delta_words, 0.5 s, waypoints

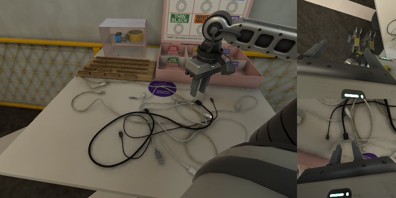R 173 311 388, 0 100 0, -87 0 -49, 31. L -377 -51 -146, 0 100 0, 77 0 64, 110. Base. Head -40 42. Camera 361, 0 67 74, 100 0 0

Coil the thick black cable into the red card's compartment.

R right 8 down 32 near 19 cw 2 L right 0 B500500500
